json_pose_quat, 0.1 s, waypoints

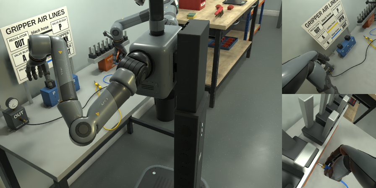R 489 -375 908, 18 48 -86, -23 -83 -51, 9, tips 16 33 123, 25 58 125, 6 60 124, -14 43 56. L 457 299 1138, 0 1 -100, -91 42 0, 96, tips 17 13 122, 29 -106 123, 6 -107 125, -18 -107 121. Base. Camera -358 1063 1687, 36 -77 -53, -92 -39 -6
{"right": {"position": [0.489, -0.375, 0.908], "rotation": [0.261, -0.954, 0.134, -0.058], "gripper": 0.009, "thumb": [0.016, 0.033, 0.123], "index": [0.025, 0.058, 0.125], "middle": [0.006, 0.060, 0.124], "ring": [-0.014, 0.043, 0.056]}, "left": {"position": [0.457, 0.299, 1.138], "rotation": [0.001, -0.539, 0.843, 0.002], "gripper": 0.096, "thumb": [0.017, 0.013, 0.122], "index": [0.029, -0.106, 0.123], "middle": [0.006, -0.107, 0.125], "ring": [-0.018, -0.107, 0.121]}, "base": [0.000, 0.000, 0.000]}

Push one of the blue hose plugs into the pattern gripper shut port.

{"right": {"position": [0.508, -0.378, 0.907], "rotation": [0.260, -0.955, 0.129, -0.063], "gripper": 0.000, "thumb": [0.020, 0.059, 0.113], "index": [0.024, 0.044, 0.119], "middle": [0.006, 0.049, 0.120], "ring": [-0.014, 0.042, 0.057]}, "left": {"position": [0.457, 0.298, 1.138], "rotation": [0.001, -0.542, 0.840, 0.002]}}
